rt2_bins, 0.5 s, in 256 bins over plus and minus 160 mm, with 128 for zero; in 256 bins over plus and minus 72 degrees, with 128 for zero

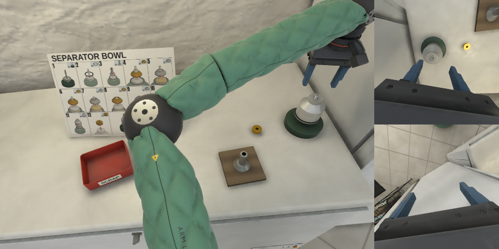R 692 -263 238, 0 0 -100, 0 100 0, 110. L 847 128 204, -1 0 -100, -5 100 0, 65. Camera 285 348 662, 59 21 -78, 24 -97 -8

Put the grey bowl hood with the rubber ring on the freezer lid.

0 128 128 128 128 128 128 0 132 118 111 128 128 125 104
